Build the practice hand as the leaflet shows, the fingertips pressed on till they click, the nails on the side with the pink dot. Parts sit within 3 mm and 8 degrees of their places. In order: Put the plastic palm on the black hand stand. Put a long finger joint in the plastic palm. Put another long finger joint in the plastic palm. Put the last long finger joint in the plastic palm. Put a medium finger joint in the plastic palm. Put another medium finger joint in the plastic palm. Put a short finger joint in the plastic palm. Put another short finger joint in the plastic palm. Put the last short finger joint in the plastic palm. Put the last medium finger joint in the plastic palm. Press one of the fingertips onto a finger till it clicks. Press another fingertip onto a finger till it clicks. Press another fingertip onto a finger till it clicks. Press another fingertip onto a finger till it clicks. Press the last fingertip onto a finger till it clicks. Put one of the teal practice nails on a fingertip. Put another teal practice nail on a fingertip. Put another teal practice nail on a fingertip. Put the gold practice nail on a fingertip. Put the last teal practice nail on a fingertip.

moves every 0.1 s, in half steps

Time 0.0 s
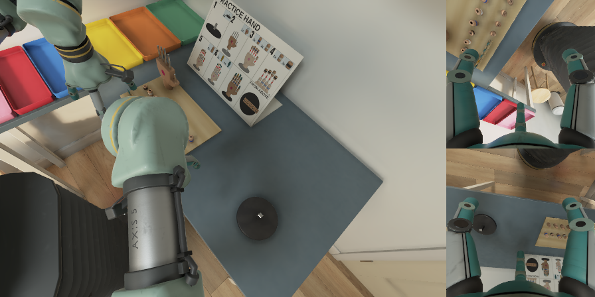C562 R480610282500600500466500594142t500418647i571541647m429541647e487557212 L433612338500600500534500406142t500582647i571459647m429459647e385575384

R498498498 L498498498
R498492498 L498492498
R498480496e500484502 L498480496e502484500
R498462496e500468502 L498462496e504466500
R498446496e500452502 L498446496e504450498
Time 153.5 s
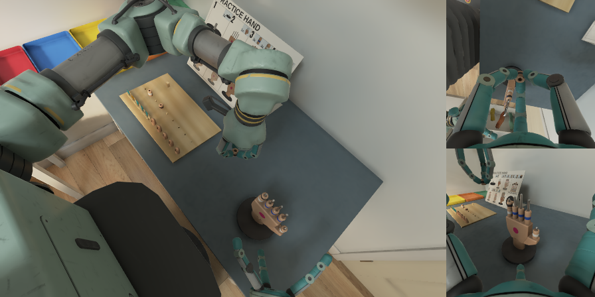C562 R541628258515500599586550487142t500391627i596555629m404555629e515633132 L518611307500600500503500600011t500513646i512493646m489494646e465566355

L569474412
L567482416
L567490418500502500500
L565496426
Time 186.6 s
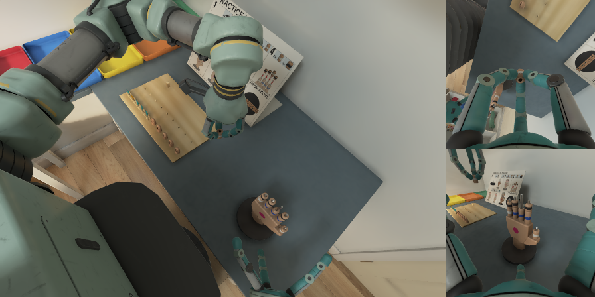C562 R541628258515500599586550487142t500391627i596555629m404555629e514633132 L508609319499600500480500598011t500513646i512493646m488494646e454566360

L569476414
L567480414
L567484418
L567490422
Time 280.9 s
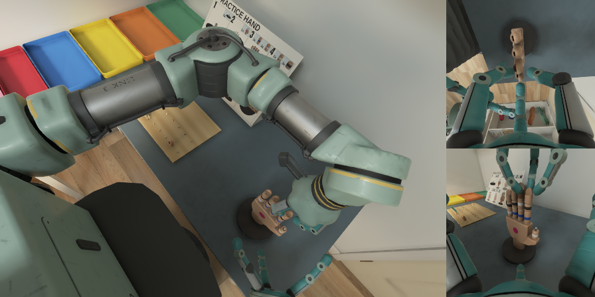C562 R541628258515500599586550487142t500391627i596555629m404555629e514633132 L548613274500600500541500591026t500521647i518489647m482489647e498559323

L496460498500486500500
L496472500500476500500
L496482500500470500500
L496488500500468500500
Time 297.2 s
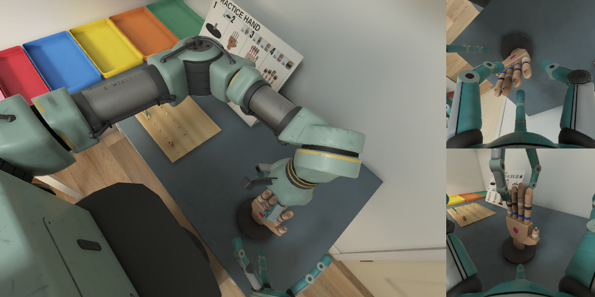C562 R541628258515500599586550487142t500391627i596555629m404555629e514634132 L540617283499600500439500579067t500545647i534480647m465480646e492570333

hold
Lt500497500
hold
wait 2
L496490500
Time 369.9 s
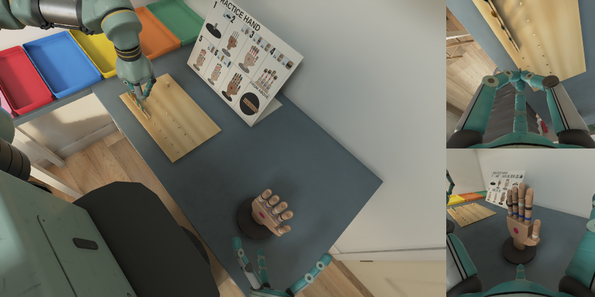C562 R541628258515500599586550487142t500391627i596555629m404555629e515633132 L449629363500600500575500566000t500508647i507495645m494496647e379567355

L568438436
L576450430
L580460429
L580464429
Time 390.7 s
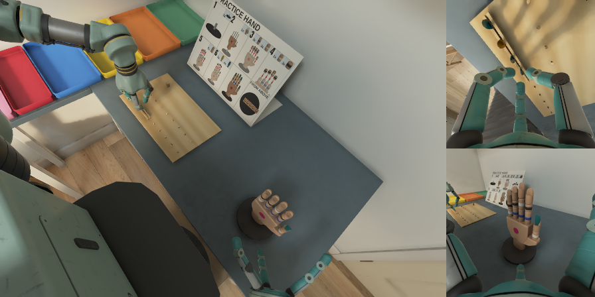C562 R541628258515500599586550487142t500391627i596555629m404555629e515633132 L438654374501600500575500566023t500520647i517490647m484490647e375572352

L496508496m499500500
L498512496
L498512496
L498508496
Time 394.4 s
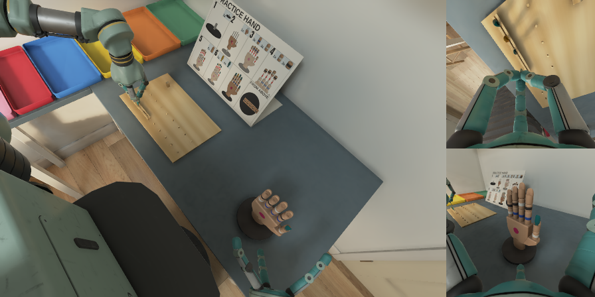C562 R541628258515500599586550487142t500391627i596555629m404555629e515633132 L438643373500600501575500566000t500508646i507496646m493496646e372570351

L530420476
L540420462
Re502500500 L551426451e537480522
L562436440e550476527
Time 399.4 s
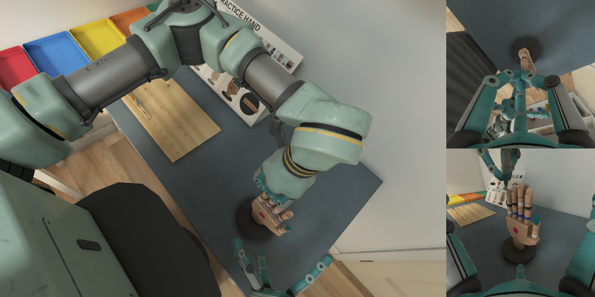C562 R541628258515500599586550487142t500391627i596555629m404555629e515634132 L535608285500600500574500568000t500509646i507497646m494497646e488554336

L500504502
L500502500
L502502498
hold
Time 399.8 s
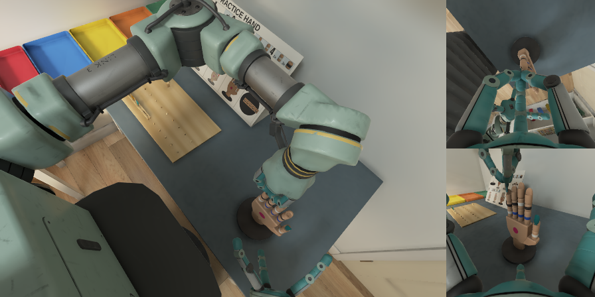C562 R541628258515500599586550487142t500391627i596555629m404555629e515634132 L536610285500600500574500568000t500509646i507497646m494497646e488555336

hold
L498498500
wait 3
L498500502
hold
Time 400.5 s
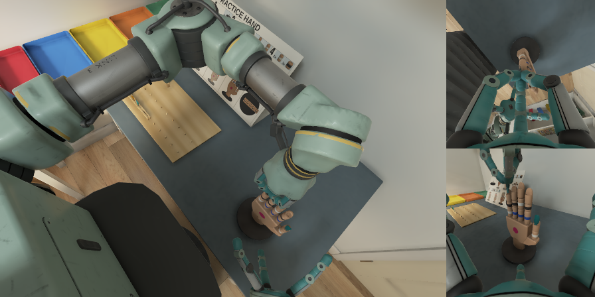C562 R541628258515500599586550487142t500391627i596555629m404555629e515634132 L536610285500600500574500568000t500509646i507497646m494497646e488555336

L496502504
hold
hold
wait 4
L498500500
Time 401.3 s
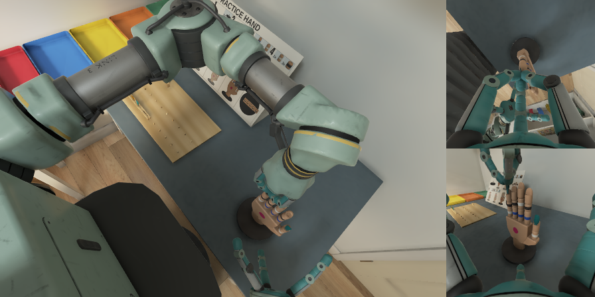C562 R541628258515500599586550487142t500391627i596555629m404555629e515634132 L536610285500600500574500568000t500509646i507497646m494497646e488556336

hold
L498502500
hold
L496500502
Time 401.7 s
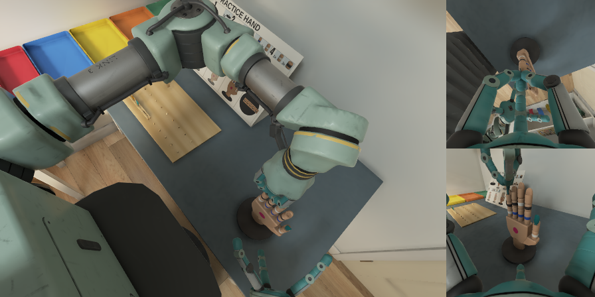C562 R541628258515500599586550487142t500391627i596555629m404555629e515634132 L536611285500600500574500568000t500509646i507497646m494497646e488556336

hold
L496500502t500489494m504506497
hold
L498502500
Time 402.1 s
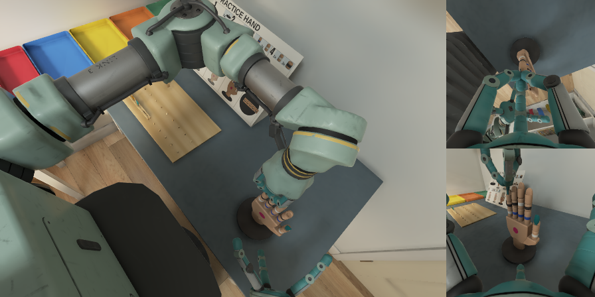C562 R541628258515500599586550487142t500391627i596555629m404555629e515634132 L536611285500600500574500568000t500509646i507497646m494497646e488556336

hold
L496502500
L496502500
L496502500
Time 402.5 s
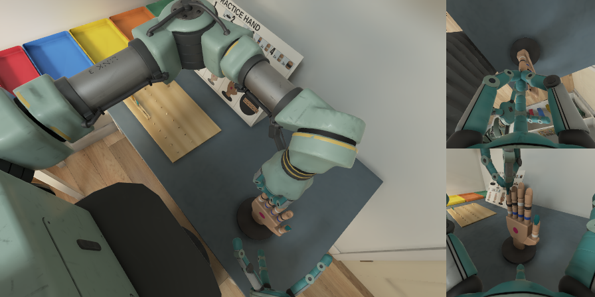C562 R541628258515500599586550487142t500391627i596555629m404555629e515634132 L536612285500600500574500568000t500509646i507497646m494497646e488557336

L496502500
L498502500
L498502502
hold
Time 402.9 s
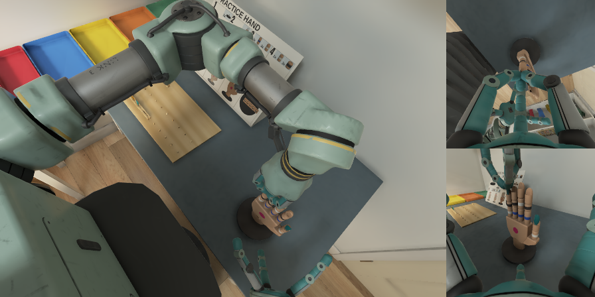C562 R541628258515500599586550487142t500391627i596555629m404555629e515634132 L536613285500600500574500568000t500509646i507497646m494497646e488557336

L498500502
L498502502
hold
L498498500
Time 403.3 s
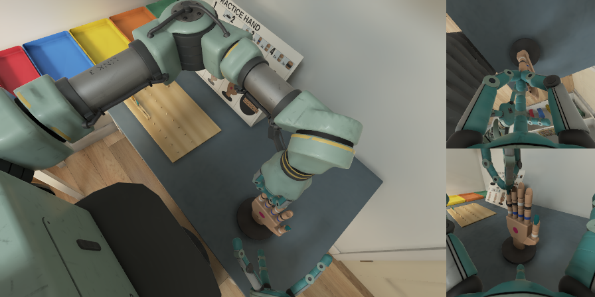C562 R541628258515500599586550487142t500391627i596555629m404555629e515634132 L536613286500600500574500568000t500509646i507497646m494497646e488557336

hold
hold
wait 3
Lt500490495i496506497
Lt500495498i498503499m502503499
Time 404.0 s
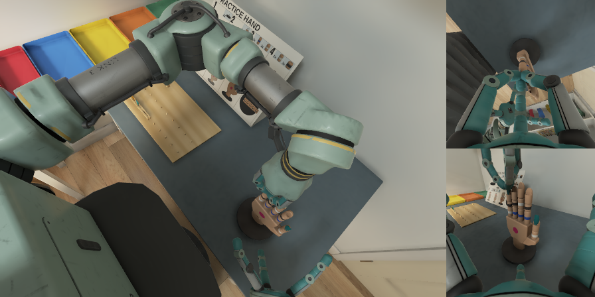C562 R541628258515500599586550487142t500391627i596555629m404555629e515634132 L537613286500600500574500568000t500509646i507497646m494497646e488557336

Lt500501500i501500500m499500500
Lt500502500i501499500m499499500
Lt500503500i503499500m497499500
Lt500503500i504498500m496498500
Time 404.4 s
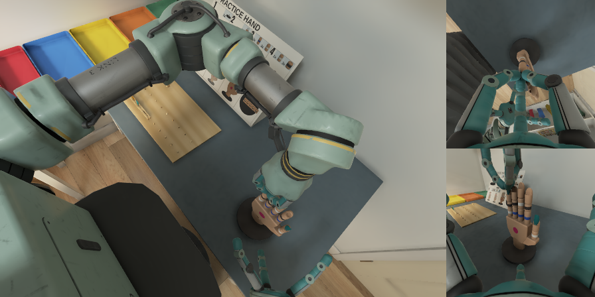C562 R541628258515500599586550487142t500391627i596555629m404555629e515634132 L537613285500600500574500568003t500511647i508496646m492496646e488557336

Lt500506500i506497500m493496500
Lt500504500
Lt500503500i504497501
hold
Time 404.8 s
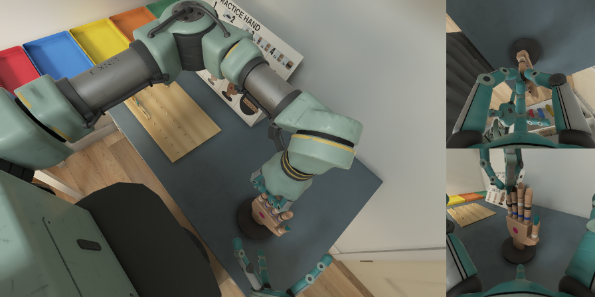C562 R541628258515500599586550487142t500391627i596555629m404555629e515634132 L537613286500600500574500568015t500516647i513493646m486492646e488557336

Lm499499501
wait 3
L496492502
L496484502
L496472502
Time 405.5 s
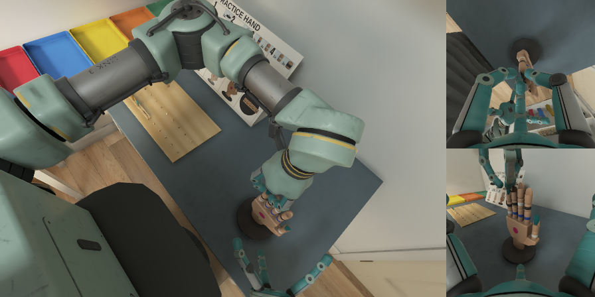C562 R541628258515500599586550487142t500391627i596555629m404555629e515634132 L536612286500600500574500568018t500517647i514492647m485491647e488557336

L494462502
L486452505
L475452515
L456466531
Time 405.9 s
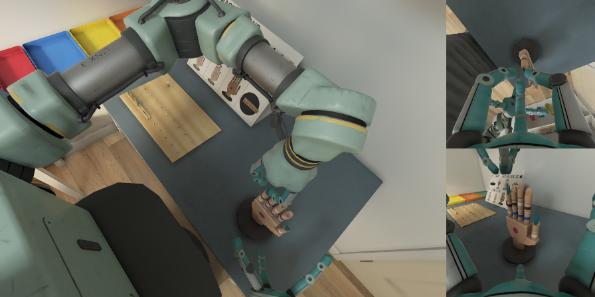C562 R541628258515500599586550487142t500391627i596555629m404555629e515634132 L534604287500600500574500567018t500517647i514492647m485491647e486551337

L437484546
L422498561
L416504569
L413508575
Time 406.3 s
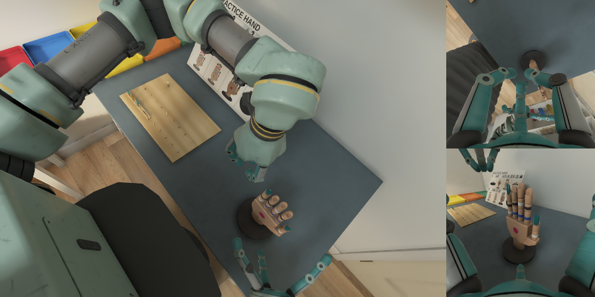C562 R541628258515500599586550487142t500391627i596555629m404555629e515634132 L520604299501600500574500568018t500517647i514492647m485491647e473551348

L413512577
L415518577500502502500
L415524579
L413524579
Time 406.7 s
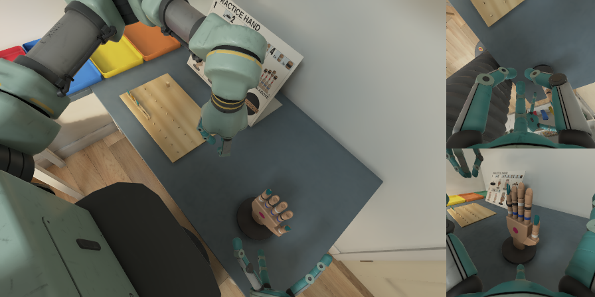C562 R541628258515500599586550487142t500391627i596555629m404555629e515634132 L504608314500600499574500567018t500517647i514492647m485491647e454554358

L411522581
L409522581
L409526581
L413528581
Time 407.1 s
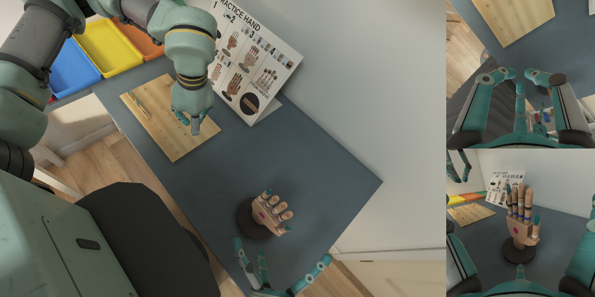C562 R541628258515500599586550487142t500391627i596555629m404555629e515634132 L487613329500600499574500567018t500517647i514492647m485491647e430557364

L415530579502502500500
L417530575
L415532573
L417530575
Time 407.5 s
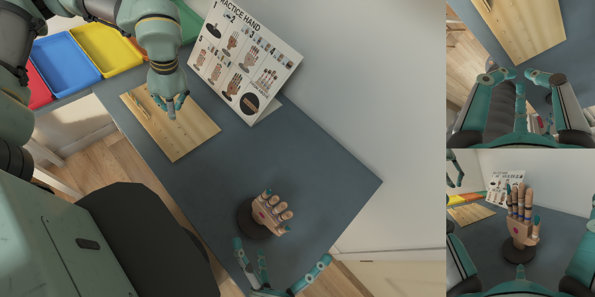C562 R541628258515500599586550487142t500391627i596555629m404555629e515634132 L471619344500600500575500566018t500517647i514492647m485491647e407561364

L419530579
L421530579
L419528577
L417526575500502500500
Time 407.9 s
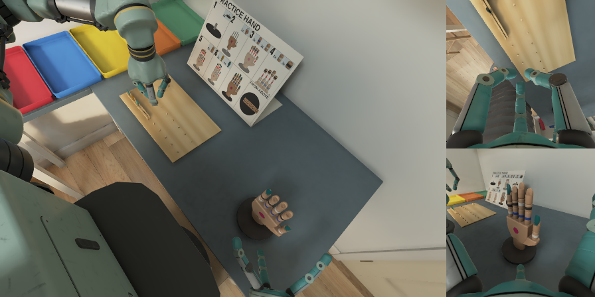C562 R541628258515500599586550487142t500391627i596555629m404555629e515634132 L456625359500600499575500566018t500517647i514492647m485491647e388565359

L415524575
L415526573
L420530571
L430542562
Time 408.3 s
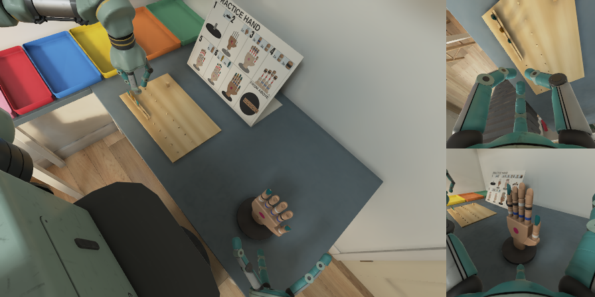C562 R541628258515500599586550487142t500391627i596555629m404555629e515634132 L441631373501600499575500566018t500517647i514492647m485491647e375568352

L443556551
L460564536
L473564522
L485558511
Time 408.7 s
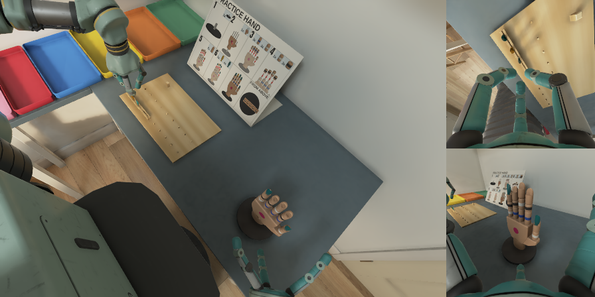C562 R541628258515500599586550487142t500391627i596555629m404555629e515634132 L433643380500600499576500566018t500517647i514492647m485491647e371570350

L492552504502500500500
L496542500
L496534498
L498522498
